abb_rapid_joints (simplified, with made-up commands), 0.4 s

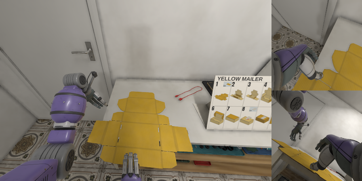R joints 17 21 -79 106 -102 -74 98, 284 44 813, 84 11 -53, 53 7 85, 53, tips 15 13 125, 21 81 125, 4 81 125, -13 81 122. L joints 57 13 4 86 20 -103 59, 565 227 843, -9 -64 -76, -53 -61 58, 50, tips 15 -14 124, 21 -80 126, 4 -80 125, -13 -80 122. Torso joints 425. Base. Camera 172 6 1314, 74 6 -66, 8 -100 0
T_ROB_R: MoveAbsJ [17.4,21.1,-79.2,106.1,-102.0,-73.8,97.8], v10, fine, tool0;
T_ROB_R: g_MoveTo 53.1;
T_ROB_R: Set_thumb [14.9,12.7,124.6];
T_ROB_R: Set_index [21.0,80.7,125.1];
T_ROB_R: Set_middle [4.0,80.9,125.4];
T_ROB_R: Set_ring [-12.5,81.3,121.5];
T_ROB_L: MoveAbsJ [57.2,12.7,4.3,85.6,19.6,-103.3,59.0], v10, fine, tool0;
T_ROB_L: g_MoveTo 50.5;
T_ROB_L: Set_thumb [14.8,-14.3,124.1];
T_ROB_L: Set_index [21.0,-79.6,125.5];
T_ROB_L: Set_middle [4.0,-79.9,125.1];
T_ROB_L: Set_ring [-12.6,-80.3,121.6];
Set_torso [424.9];
Set_base [0.0,0.0,0.0];

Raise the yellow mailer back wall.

T_ROB_R: MoveAbsJ [20.5,14.9,-80.8,88.5,-107.0,-77.7,109.8], v200, fine, tool0;
T_ROB_R: g_MoveTo 53.3;
T_ROB_R: Set_thumb [15.0,12.7,124.6];
T_ROB_R: Set_index [20.9,80.8,125.1];
T_ROB_R: Set_ring [-12.5,81.4,121.6];
T_ROB_L: MoveAbsJ [65.2,14.1,8.6,69.4,25.8,-108.9,68.1], v200, fine, tool0;
T_ROB_L: g_MoveTo 50.3;
T_ROB_L: Set_thumb [14.8,-14.1,124.1];
T_ROB_L: Set_index [21.0,-79.8,125.5];
T_ROB_L: Set_ring [-12.6,-80.1,121.6];
Set_torso [425.8];
Set_base [-0.1,-0.1,0.0];
